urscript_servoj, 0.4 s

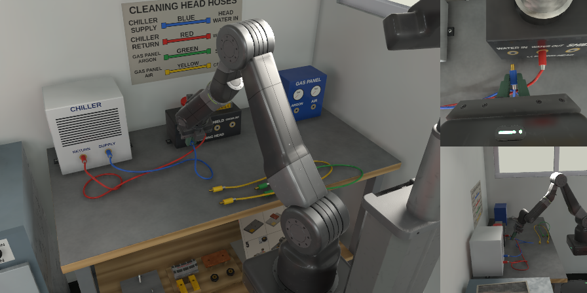R joints -15 42 90 -19 21 30, 666 77 61, 48 1 -88, 3 -100 0, 15. Torso joints 450. Base. Camera -444 474 802, 76 -35 -54, -42 -91 0
servoj([-0.2699, 0.7389, 1.5715, -0.3269, 0.3610, 0.5157])
rq_move(221)
set_torso([0.450])
set_base([0.000, 0.000, 0.0000])

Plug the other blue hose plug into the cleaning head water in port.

servoj([-0.2741, 0.7534, 1.5666, -0.4130, 0.3609, 0.6429])
rq_move(254)
set_base([0.000, 0.000, -0.0001])
